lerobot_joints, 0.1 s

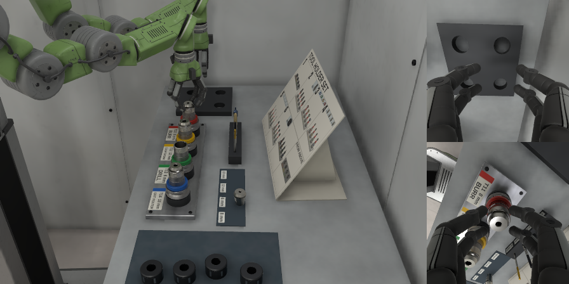R joints -51 36 41 14 36 -111 56, 448 249 129, 0 0 -100, 86 51 0, 31, tips 19 -22 147, 18 24 146, -18 26 146, -18 -25 146. L joints 39 17 41 45 133 130 1, 486 523 118, 0 0 -100, 6 100 0, 52, tips 18 34 147, 18 -34 147, -18 -34 146, -18 35 147. Torso joints 817. Base. Camera 532 -1003 812, 0 83 -55, 100 -1 -3
{"right_j1.pos": -50.6, "right_j2.pos": 35.6, "right_j3.pos": 41.0, "right_j4.pos": 14.4, "right_j5.pos": 35.9, "right_j6.pos": -110.7, "right_j7.pos": 55.7, "right_grip.pos": 24, "right_thumb_x.pos": 19.0, "right_thumb_y.pos": -22.2, "right_thumb_z.pos": 146.8, "right_index_x.pos": 18.4, "right_index_y.pos": 24.3, "right_index_z.pos": 146.4, "right_middle_x.pos": -18.4, "right_middle_y.pos": 25.8, "right_middle_z.pos": 146.2, "right_ring_x.pos": -18.4, "right_ring_y.pos": -25.3, "right_ring_z.pos": 146.2, "left_j1.pos": 38.7, "left_j2.pos": 17.2, "left_j3.pos": 41.4, "left_j4.pos": 44.9, "left_j5.pos": 133.0, "left_j6.pos": 130.1, "left_j7.pos": 0.6, "left_grip.pos": 41, "left_thumb_x.pos": 18.4, "left_thumb_y.pos": 34.3, "left_thumb_z.pos": 146.6, "left_index_x.pos": 18.4, "left_index_y.pos": -33.8, "left_index_z.pos": 146.8, "left_middle_x.pos": -18.4, "left_middle_y.pos": -33.7, "left_middle_z.pos": 146.1, "left_ring_x.pos": -18.4, "left_ring_y.pos": 34.5, "left_ring_z.pos": 147.0, "t1.pos": 817.5, "forward.pos": 0.0, "left.pos": 0.0, "turn_left.pos": 0.0}

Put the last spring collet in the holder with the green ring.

{"right_j1.pos": -50.5, "right_j2.pos": 35.1, "right_j3.pos": 43.1, "right_j4.pos": 13.9, "right_j5.pos": 36.9, "right_j6.pos": -112.5, "right_j7.pos": 56.5, "right_grip.pos": 24, "right_thumb_x.pos": 18.0, "right_thumb_y.pos": -22.5, "right_thumb_z.pos": 146.6, "right_index_x.pos": 18.4, "right_index_y.pos": 23.7, "right_index_z.pos": 146.4, "right_middle_x.pos": -18.4, "right_middle_y.pos": 22.7, "right_middle_z.pos": 146.2, "right_ring_x.pos": -18.4, "right_ring_y.pos": -23.3, "right_ring_z.pos": 146.2, "left_j1.pos": 38.8, "left_j2.pos": 17.1, "left_j3.pos": 41.4, "left_j4.pos": 45.0, "left_j5.pos": 132.9, "left_j6.pos": 130.1, "left_j7.pos": 0.5, "left_grip.pos": 41, "left_thumb_x.pos": 18.4, "left_thumb_y.pos": 34.3, "left_thumb_z.pos": 146.5, "left_index_x.pos": 18.4, "left_index_y.pos": -34.3, "left_index_z.pos": 146.1, "left_middle_x.pos": -18.4, "left_middle_y.pos": -34.4, "left_middle_z.pos": 146.5, "left_ring_x.pos": -18.4, "left_ring_y.pos": 34.4, "left_ring_z.pos": 147.0, "t1.pos": 817.6, "forward.pos": 0.1, "left.pos": -0.1, "turn_left.pos": 0.0}
